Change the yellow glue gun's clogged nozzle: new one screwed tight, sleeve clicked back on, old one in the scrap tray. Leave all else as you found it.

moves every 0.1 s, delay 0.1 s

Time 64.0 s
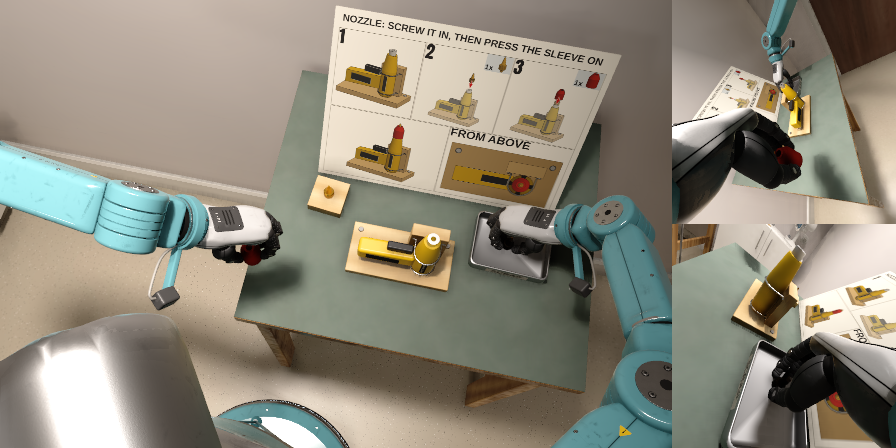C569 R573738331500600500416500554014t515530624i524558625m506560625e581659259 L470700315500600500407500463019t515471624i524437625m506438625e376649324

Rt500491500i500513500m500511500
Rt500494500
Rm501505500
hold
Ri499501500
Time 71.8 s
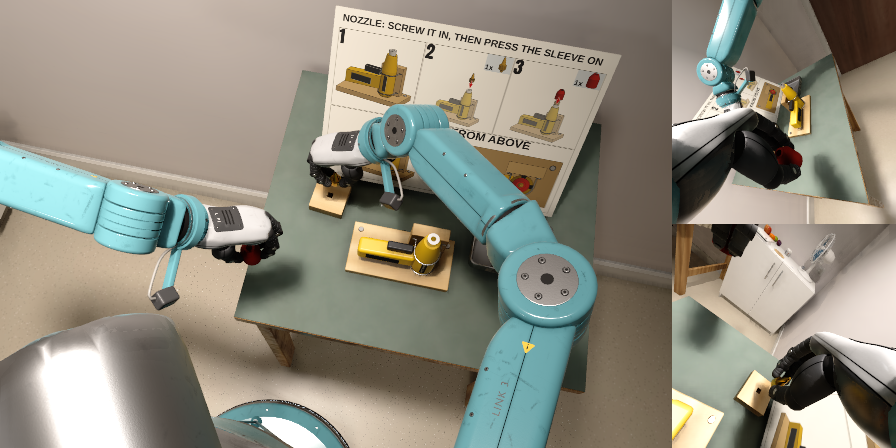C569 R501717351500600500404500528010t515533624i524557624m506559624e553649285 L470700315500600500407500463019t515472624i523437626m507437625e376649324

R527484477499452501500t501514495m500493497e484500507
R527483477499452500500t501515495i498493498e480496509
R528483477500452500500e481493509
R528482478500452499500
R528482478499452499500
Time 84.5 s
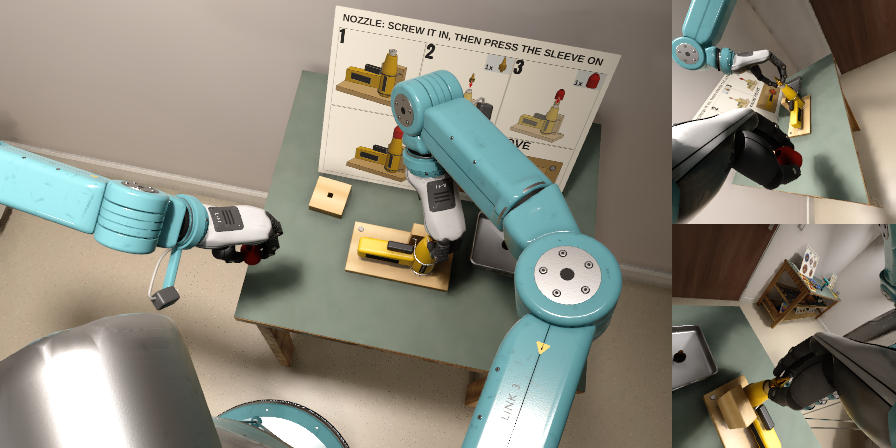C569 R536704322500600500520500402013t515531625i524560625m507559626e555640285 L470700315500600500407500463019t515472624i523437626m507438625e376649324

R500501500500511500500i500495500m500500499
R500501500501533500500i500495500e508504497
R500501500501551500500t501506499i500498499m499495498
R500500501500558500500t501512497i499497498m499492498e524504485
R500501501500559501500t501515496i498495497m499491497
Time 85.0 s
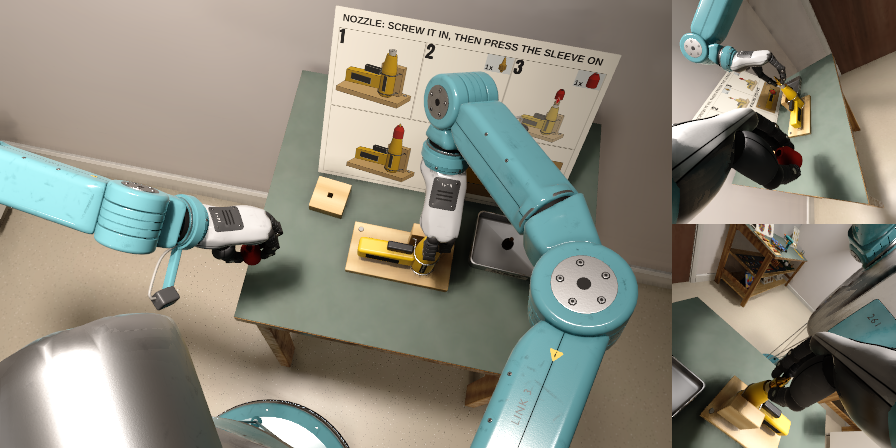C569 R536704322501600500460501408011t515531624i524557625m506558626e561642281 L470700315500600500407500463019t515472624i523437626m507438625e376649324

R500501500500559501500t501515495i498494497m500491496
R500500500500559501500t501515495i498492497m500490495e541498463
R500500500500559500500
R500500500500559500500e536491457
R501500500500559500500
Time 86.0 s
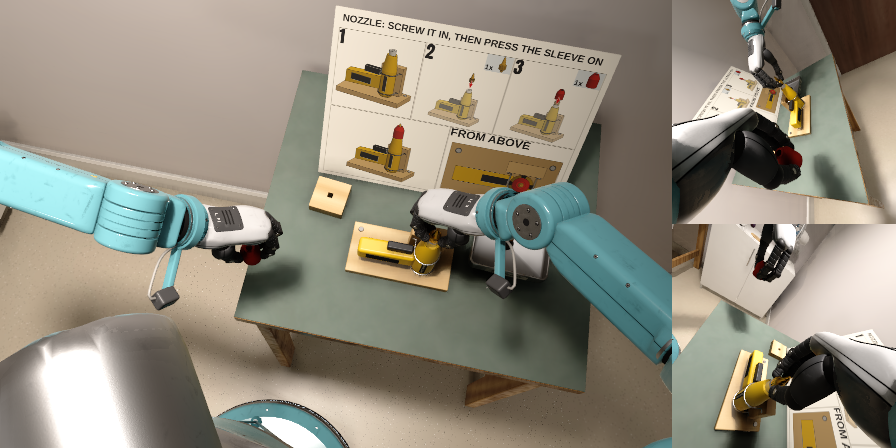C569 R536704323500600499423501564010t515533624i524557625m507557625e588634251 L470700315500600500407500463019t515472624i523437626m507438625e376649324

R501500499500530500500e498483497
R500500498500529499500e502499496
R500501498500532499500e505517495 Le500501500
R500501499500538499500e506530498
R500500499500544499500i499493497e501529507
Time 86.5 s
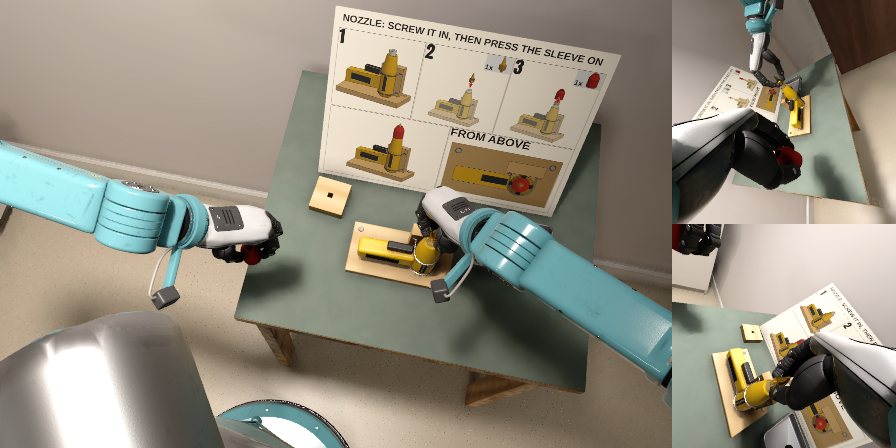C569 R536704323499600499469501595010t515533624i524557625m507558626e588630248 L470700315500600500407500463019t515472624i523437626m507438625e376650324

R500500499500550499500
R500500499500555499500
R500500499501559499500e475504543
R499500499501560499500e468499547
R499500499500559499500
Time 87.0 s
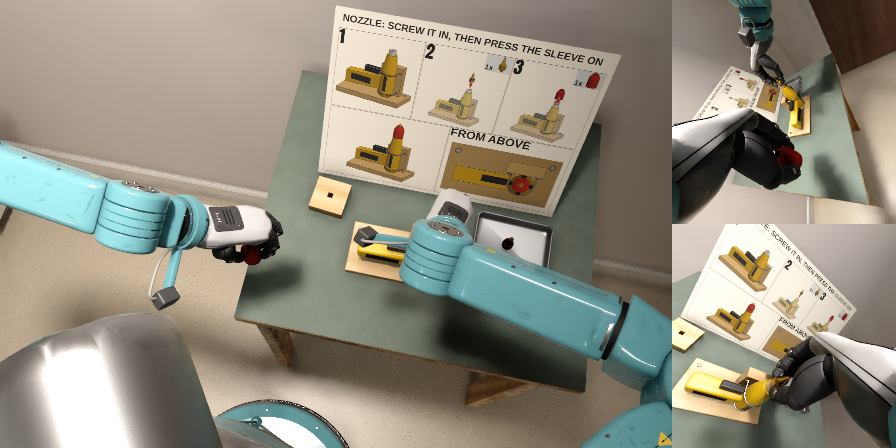C569 R536704323498600500568501573009t515533624i524557625m507558625e580639265 L470700315500600500407500463019t515472624i523437626m507438625e376650324

R499500499499559499500e461497541
R499500499499559499500i498494498m498489495e458482537
R499500499499559498500e456472532
R500500499499559498500e460477525
R500500499499558499500e466483518
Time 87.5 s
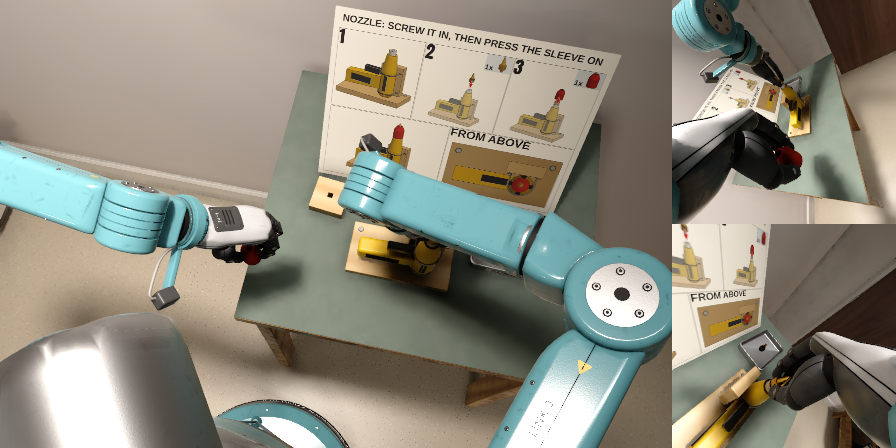C569 R536704323499600501597501477009t515533624i524558625m506557625e560631281 L470700315500600500407500463019t515472624i523437626m507438625e376650324

R499500499499540500500e476490512
R499499500500517500500
hold
Rt500513496i499494498m500491496
Rt499510497i499496499m500493497
Rt499506498i499497499m500496498
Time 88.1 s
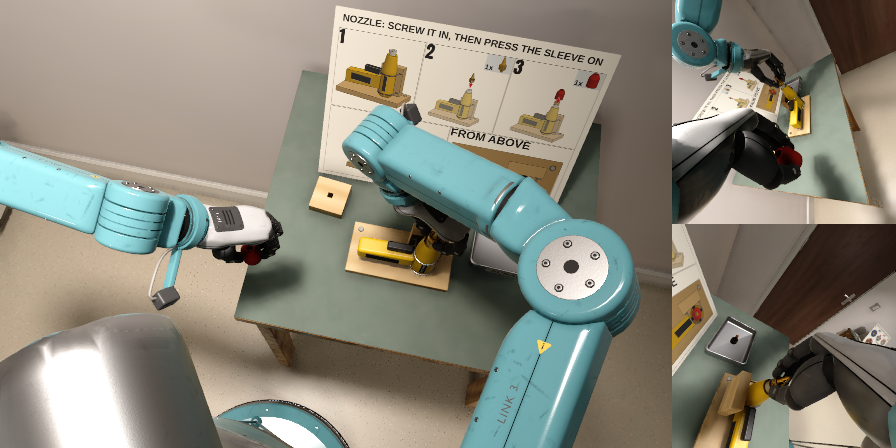C569 R536704322500600501583501444009t516533624i524558625m506557625e554628284 L470700315500600500407500463019t515472624i523437626m507438625e376650324

R500500500500499500500t500501500i500499500m500499500
R500500500500497500500t500499500i500501500m500501500
R499500499500495500500t500499500
R499500500500491500500t500498500i500502500m500502500
R500500500500484500500t500498500i500502500m500502500
R500500500500473500500t500496500i500506500m500508500
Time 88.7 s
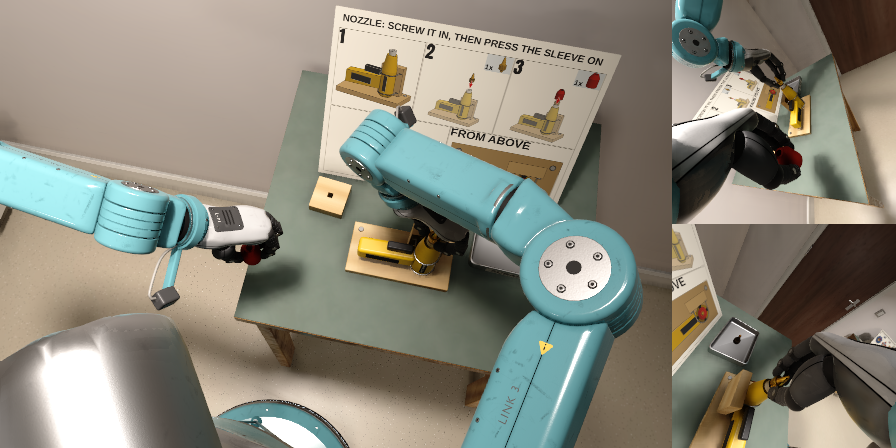C569 R536704322500600501587501451014t516531624i524560625m506559626e554628284 L470700315500600500407500463019t515472624i523437626m507438625e376650324

R501500500500457500500t500497500i500506500m500508499e513486489
R501500500500445500500i500504500m501505500
R500500500500440500500e524482478
R500500500500439500500
R500500500500439500500e540499465
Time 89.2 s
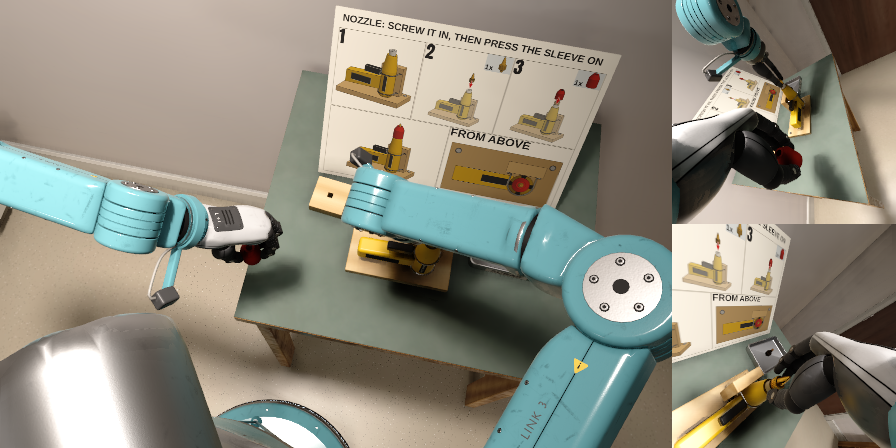C569 R536704323499600500596501527024t516527624i524566625m506566626e562621277 L470700315500600500407500463019t515472624i523437626m507438625e376650324

R500500499500439501500e548516457
R501501500500440501500
R501501500501442500500
R501500500501445500500
R501500500500449501500e511492476
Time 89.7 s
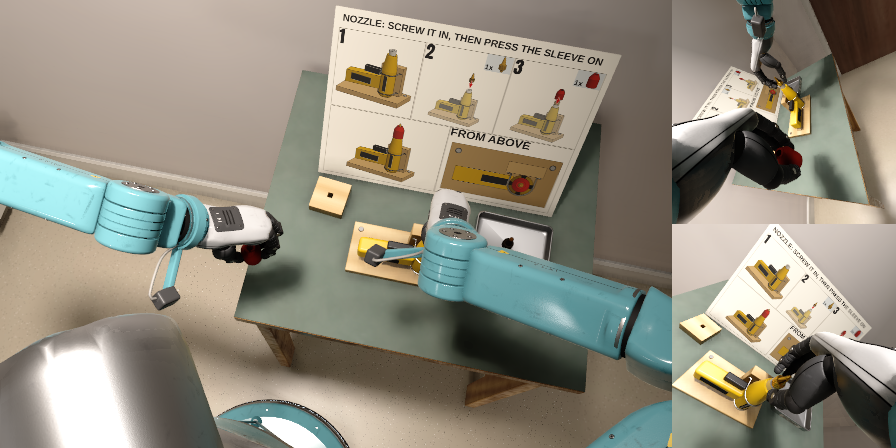C569 R536705322500600499522501598024t516527624i524566625m507566626e582625257 L470700315500600500407500463019t515472624i523437626m507438625e376650324

R501500501500459501500
R501499502500470501500
R501500501500476501500e495487501
R502499502500477500500e502503498
R501500502500476500500e510526496
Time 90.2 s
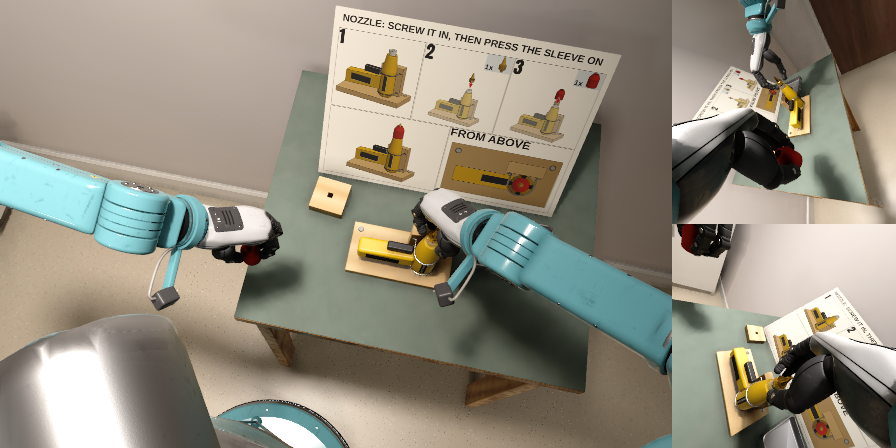C569 R536705322500600499454501589024t516527624i524566625m507566626e584619251 L470700315500600500407500463019t515472624i523437626m507438625e376650324

R500500501500472500500
R500501499500466500500
R500500499500462500500
R500500500500456500500
R500500500500448500500
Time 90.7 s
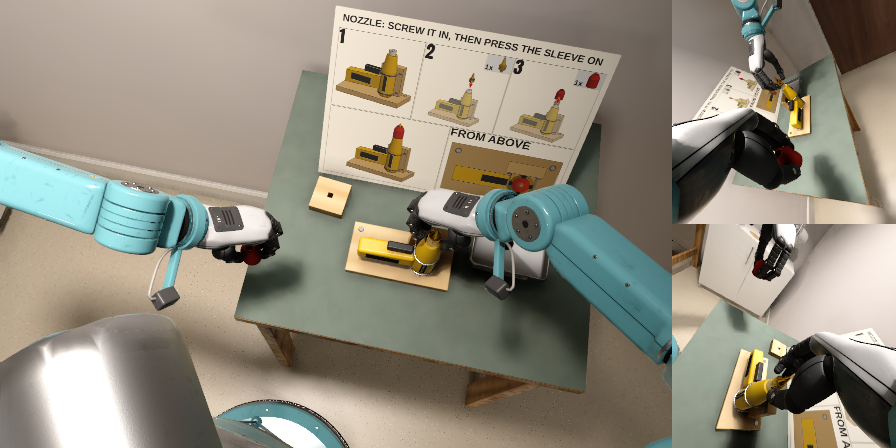C569 R536705322501600499415501553024t516527624i524566625m507566626e587634252 L470700315500600500407500463019t515472624i523437626m507438625e376650324

R500500500500441500500e476516539
R499500500500438500500
R499500501500438500500e461505546
R499501500500438499500
R500500500500438499500e457500537
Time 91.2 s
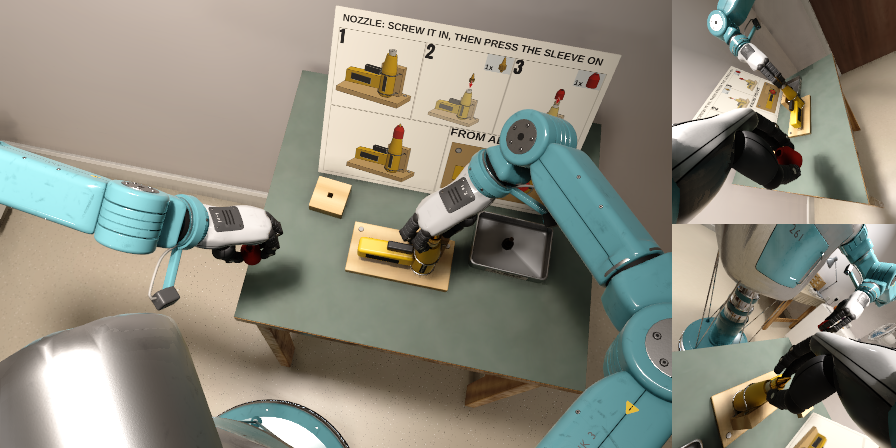C569 R536704323499600500415500447024t516527624i524566625m507566626e570642275 L470700315500600500407500463019t515472624i523437626m507438625e376650324

R501500500500438498500
R501500501500439498500e465494523
R501501501501439498500
R501500501501451498500
R501499501500474498500
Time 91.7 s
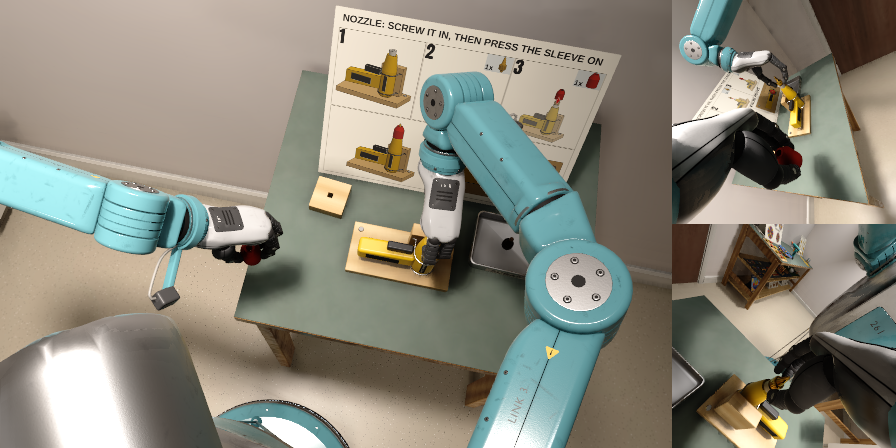C569 R536705322499600500507500400024t516527624i524566625m507566626e556640285 L470700315500600500407500463019t515472624i523437626m507438625e376650324

hold
hold
hold
Rt500502500i500497500m500496500
Rt500505500i500495500m500494499
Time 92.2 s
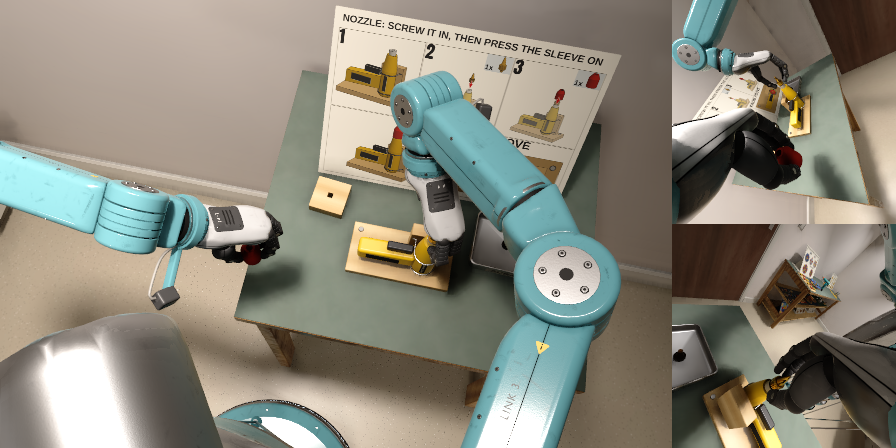C569 R536704322500600500520500402024t516527624i524566625m507566626e555640285 L470700315500600500407500463019t515472624i523437626m507438625e376650324

Ri500495500
Rt499504500i500495500m500494500
Rt499504500i500495500
Rt500499500i500495500m500495500
R500500500500504500500t500501500i499499500m500499500
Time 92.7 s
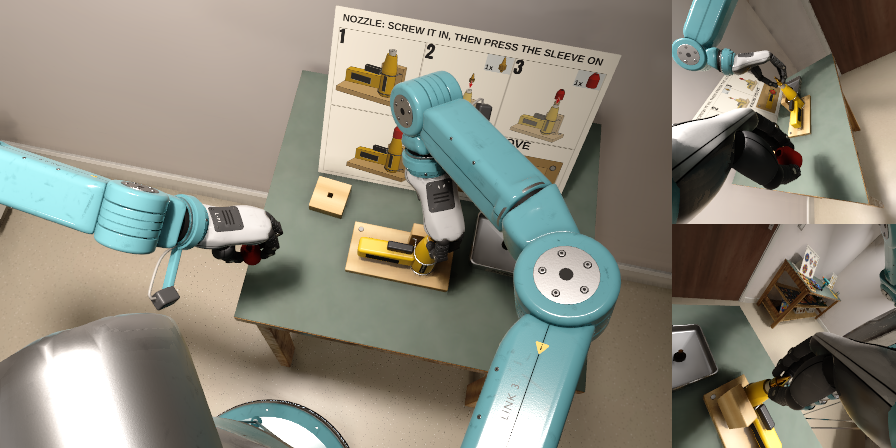C569 R536704323500600500520500402013t515531625i524559626m507559626e555640285 L470700315500600500407500463019t515472624i523437626m507438625e376650324

R500501500501523500500t501507498i499497499m499496498e505501497
R500501500501545500500t501515496i498495498m499494497 Lt502481494
R501501500500557500500t502518494i498492497m499492496
R501500500500559500500t502511497i499495498m500495498e529504482
R501500500500559500500t502513496i499494497m500494497
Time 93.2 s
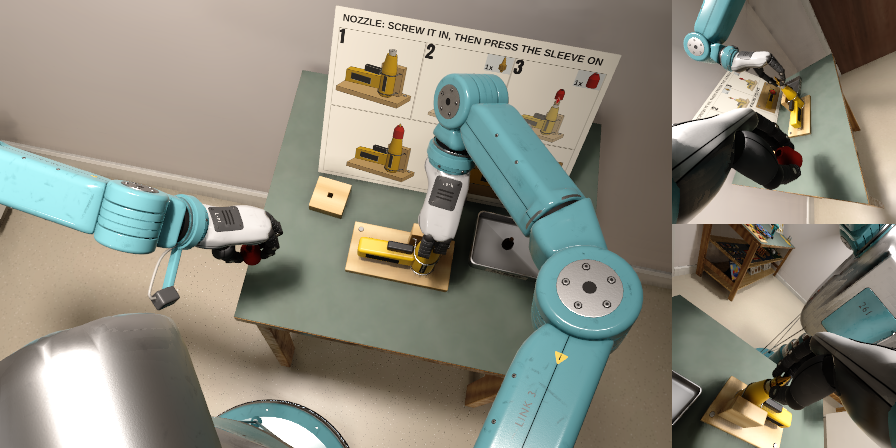C569 R536705323501600500449501414010t514533624i523558625m506557625e563642280 L470700315500600500407500463019t515472624i523437626m507438625e376650324

R501500500500559501500t502514496i499493498e539498469
R501500500500559501500t502516495i499492497m500492496
R501500500500559500500e538493458
R501500500500560500500i498492497
R501500499501558501500t503515495e529486456
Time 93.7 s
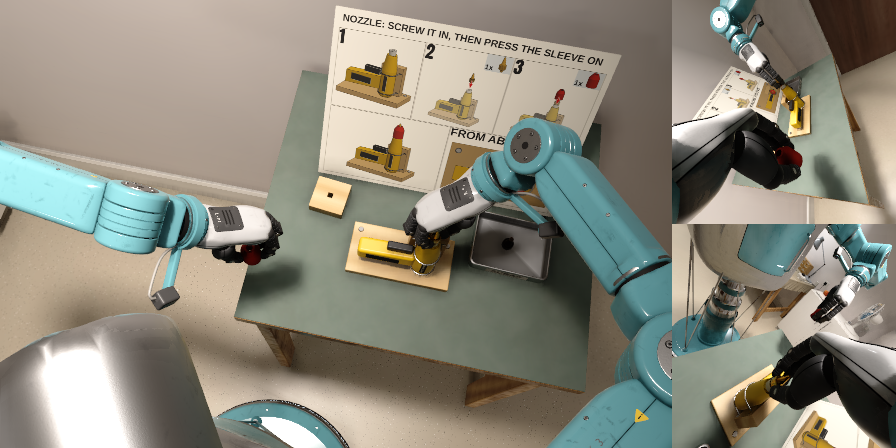C569 R536705323502600499400502503009t514534624i524558625m507558625e582640261 L470700315500600500407500463019t515472624i523437626m507438625e376650324

R501500499501551501500
R501500499501544501500
R501500500501540500500e505476484
R500500500501535500500
R500500500500530500500
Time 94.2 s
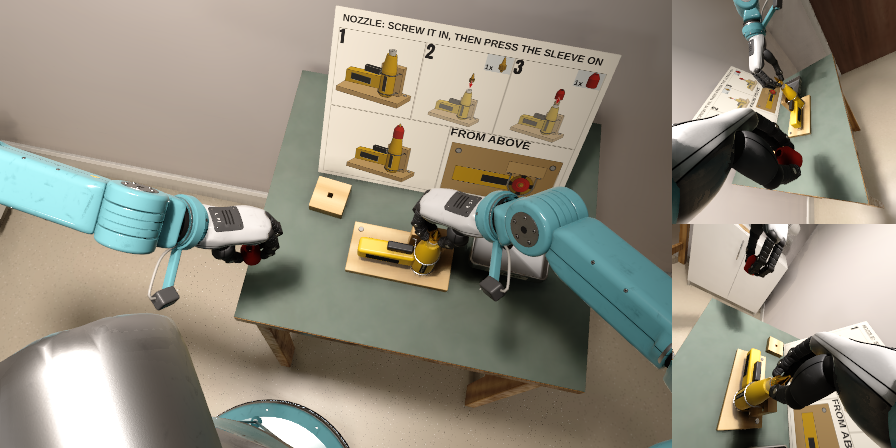C569 R536705323500600499428501569009t515534624i524559625m507558625e588632250 L470700315500600500407500463019t515472624i523437626m507438625e376650324

R500500499500527500500e497486499
R500500499500527500500e502503497
R499501499500532500500e507521495 Le500499500
R499500499500539500500e506534500
R500500500500544500500e501533508
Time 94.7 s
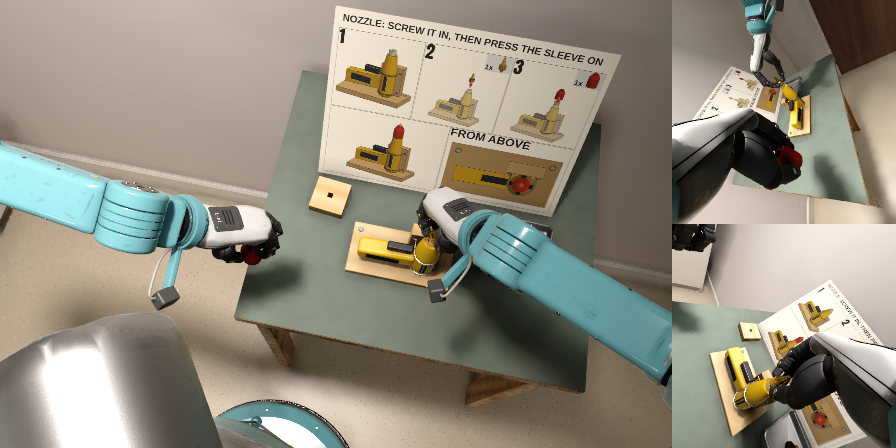C569 R536705323500600499473501596009t515534624i524559625m507558625e588629249 L470700315500600500407500463019t515472624i523437626m507438625e376650324

R500500500500550500500
R500500500500556500500
R500501500501559500500e473505544
R500501500500560500500e467500546
R500500500500560499500
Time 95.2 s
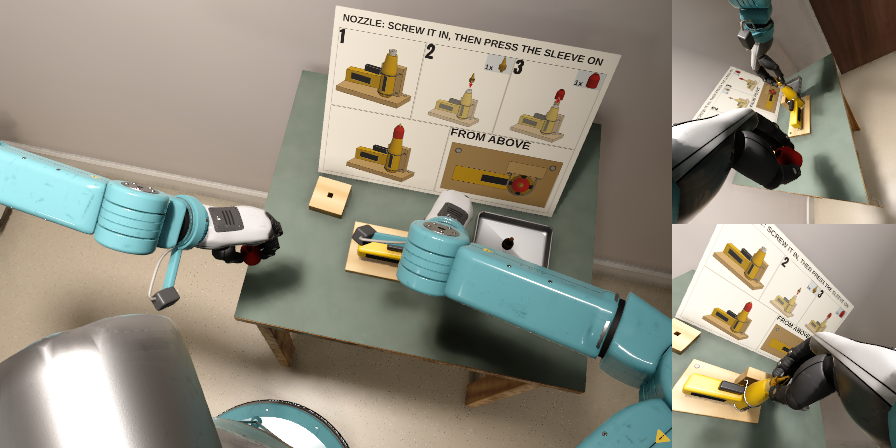C569 R536705322498600500562501578009t515533624i524558625m507557625e582638261 L470700315500600500407500463019t515472624i523437626m507438625e376649324

R500501500499560499500e463499539
R500501500499560499500e460484535
R500501500499560499500e460475529
R500501500499560500500m499494498e462477523
R501500500499556500500e468487518
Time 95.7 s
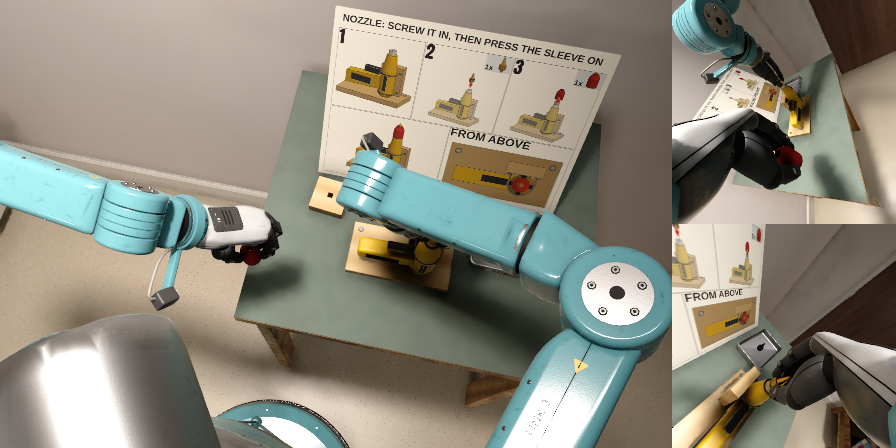C569 R536705322500600501596501474009t515533624i524558625m507557625e559632282 L470700315500600500407500463019t515472624i523437626m507438625e376649324

R501500500499536500500
R500500500500515500500
hold
hold
R501500500
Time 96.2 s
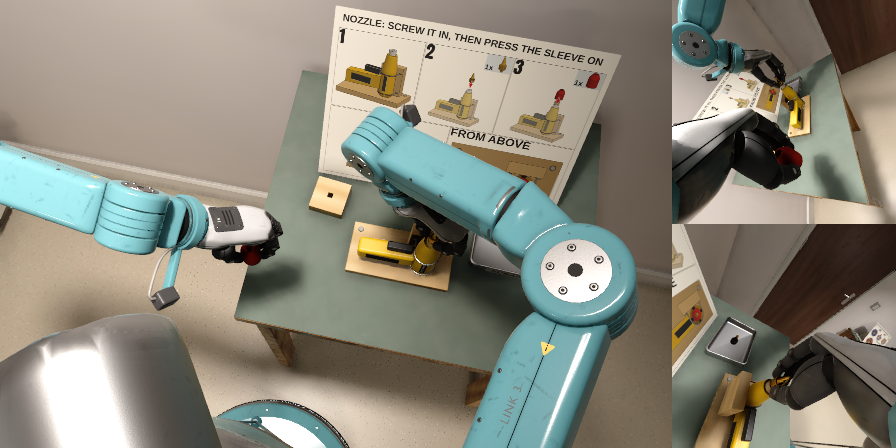C569 R536705322500600501583501444009t514533624i524558625m506557625e555631284 L470700315500600500407500463019t515472624i523437626m507438625e376649324

Rt502508498i499496499m500497499
R501500500499499500500t501500500i500499500m500499500
R501500500499497500500t500499500i500501500m500501500
R500500500499494501500t500499500i500502500m500502500
R500501500500489501500t500499500i500503500m500503500
R500501500500482500500t500498500i500503500m500503500
R500501500500470500500t501495500i500506500m500508500e507490494
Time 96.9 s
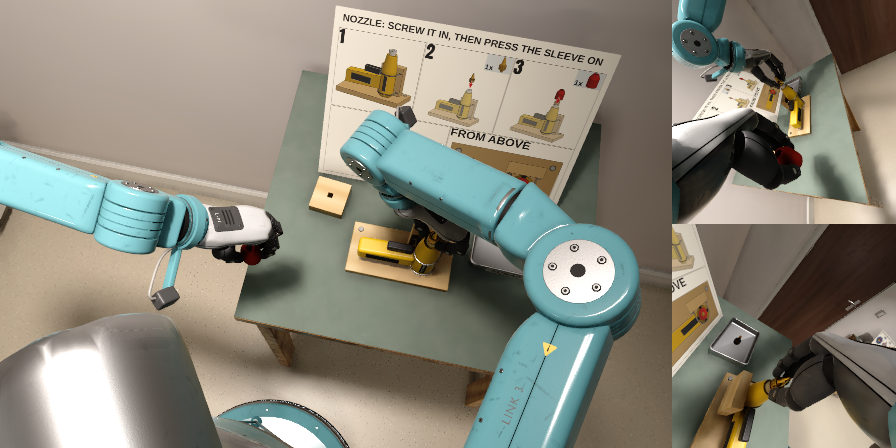C569 R536705323500600501589500454015t514530624i524560625m506560625e556630283 L470700315500600500407500463019t515472624i523437626m507438625e376649324

R500500500500454500500m500506500
R499500500500443500500t501498500i500504500e521482482
R500500500500440500500t501501500
R500500500499440500500e531486471
R500500499499439501500
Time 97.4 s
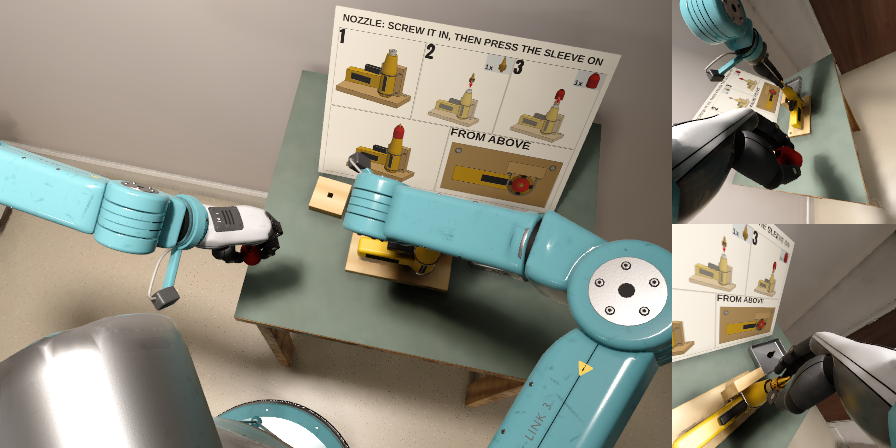C569 R536705323500600501595500531025t515526624i524566625m506566625e564623276 L470700315500600500407500463019t515472624i523437626m507438625e376650324

R499500499500439501500e545509456
R500500500500439501500e545519452
R502500500501442500500
R502499501501447500500
R501499500500453501500
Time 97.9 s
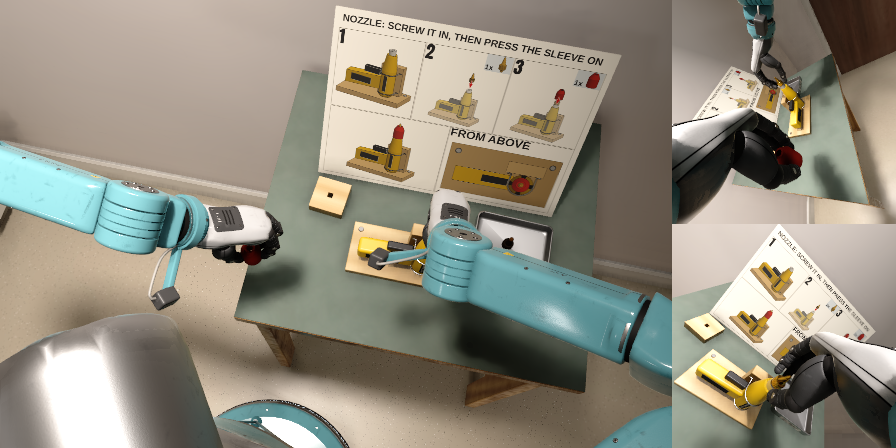C569 R536705322500600499517501598024t515527624i524566625m506566626e584626256 L470700315500600500407500463019t515472624i523437626m507438625e376649324

R500499501500461501500e501485490
R501499502500469501500
R501500502500473501500e499496500
R501500502500474500500e507516496
R501501501500472500500
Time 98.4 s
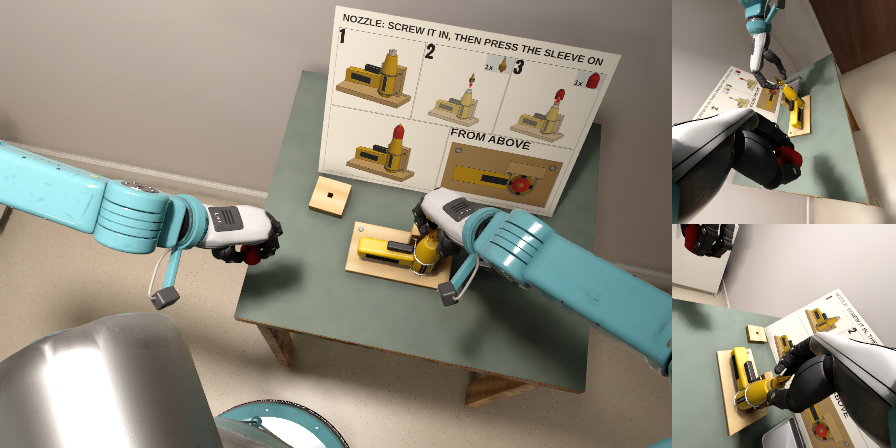C569 R536705323500600499452501588024t515527624i524566625m506566626e585622250 L470700315500600500407500463019t515472624i523437626m507438625e376649324

R501501500500469500500
R500500500500466500500
R500499500500464500500
R500500500500456500500e490520523
R500501500500446500500
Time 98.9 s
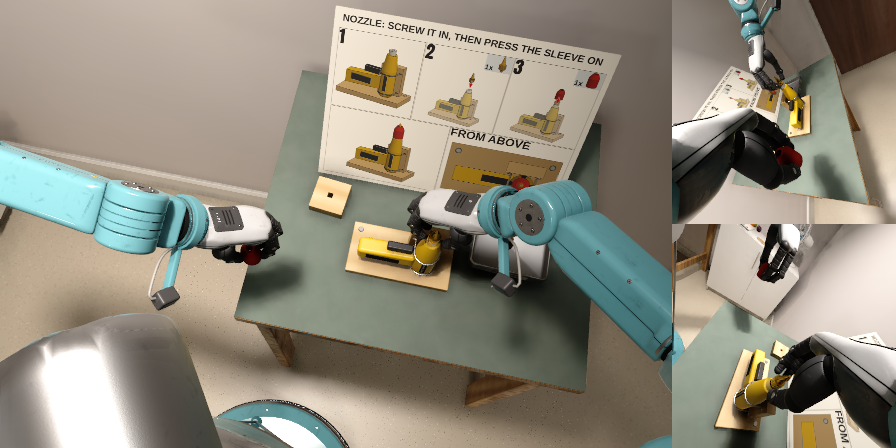C569 R537705323501600499413501549024t515527624i524566625m506566626e587635252 L470700315500600500407500463019t515472624i523437626m507438625e376649324

R499500500500440500500e472513544
R499500500500438500500
R500500500500438500500e460505545
R500501500500438499500
R500500500500439498500e458499535
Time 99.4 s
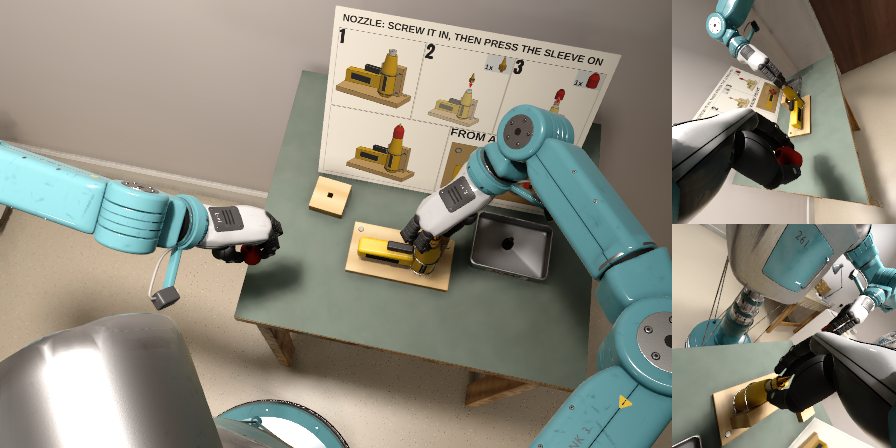C569 R536705323500600500413500450024t515527624i524566625m506566626e573642272 L470700315500600500407500463019t515472624i523437626m507438625e376649324

R500500500500439498500
R500500500500438498500e468494520
R500501500500439498500
R501500501500458498500
R501499501500481499500
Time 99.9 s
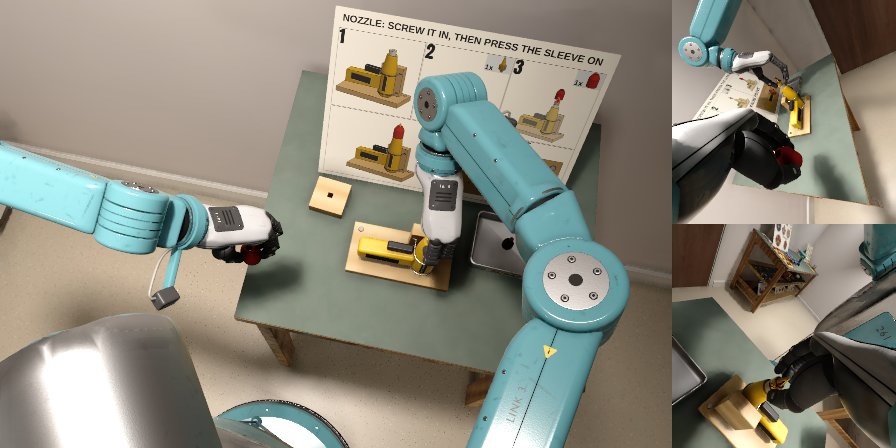C569 R536705322499600500512500401024t515527624i524566625m506566626e555641285 L470700315500600500407500463019t515472624i523437626m507438625e376649324

R502499501501496499500
hold
hold
R500500500t500505500i500496500m501495500
hold
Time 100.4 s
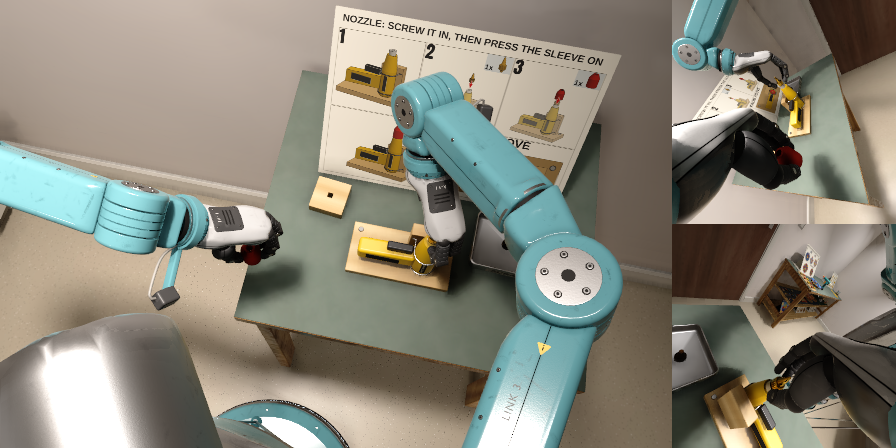C569 R536705323500600501520501402024t515527624i524566625m506566626e555640285 L470700315500600500407500463019t515472624i523437626m507438625e376649324

Rt500505500i500495500m500495500
Rt500505500i500495500m500494500
Rt500499500i500495500m500494500
Ri500495500m500497500
R500501500500509500500m500500499e500499500
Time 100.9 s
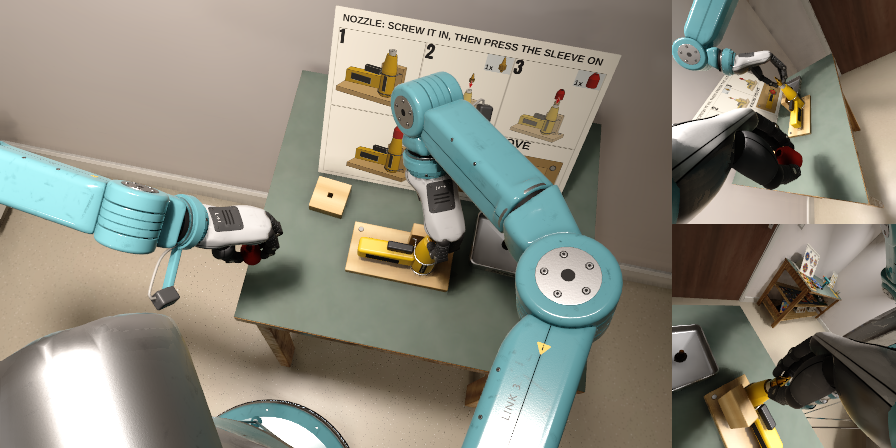C569 R536705323500600501520501402013t515531625i524559626m507559626e555640285 L470700315500600500407500463019t515472624i523437626m507438625e376649324

R500501500500530500500t500509498i500498499m499496498
R500501501500549500500t501515496i499496498m499493497
R500501501500558500500t501515496i499495498e523506486
R500500500500559500500t502515496i498494498m500492497
R500500500500559500500t502515495i498493497m500491496e537499472
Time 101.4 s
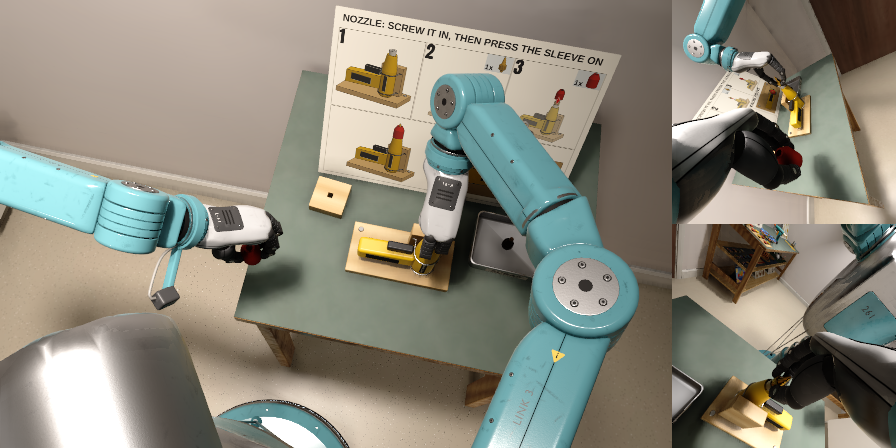C569 R536705323501600500462501408010t515533624i524558625m506558626e560642282 L470700315500600500407500463019t515472624i523437626m507438625e376649324

R501500500500559501500t502517495i498492497m500490496
R501500500500559501500e540495460
R501500500501559501500
R501500500501560500500m499490495e533490456
R501500500500557500500
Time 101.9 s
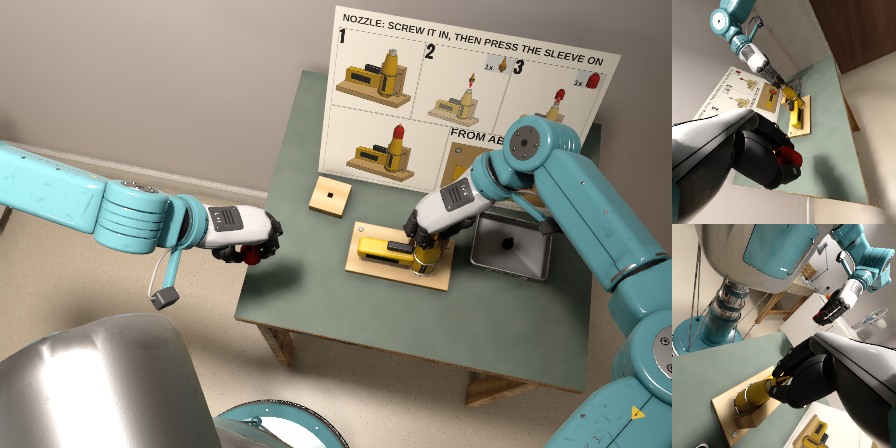C569 R536705323501600499401501488009t515534624i524558625m507558626e580641264 L470700315500600500407500463019t515472624i523437626m507438625e376649324

R501500500501549501500e517482468
R501500500501542501500
R501500500501538500500
R501501500500533500500
R501501500500529500500
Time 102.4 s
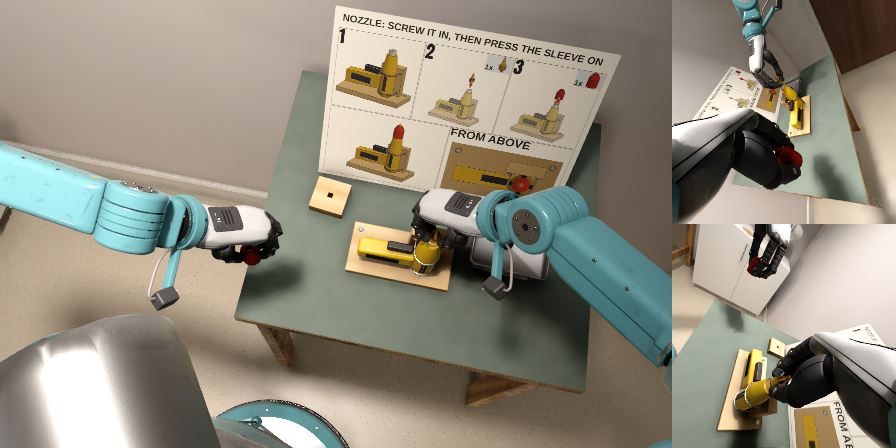C569 R536705323500600499426501567009t516534625i524558625m507558626e588631250 L470700315500600500407500463019t515472624i523437626m507438625e376649324

R500501499500527500500e498486498
R500501499500528499500e503507496 Le501501500
R500501499500534500500e507526496 Le500500500
R500501500500540500500
R501501500500546500500
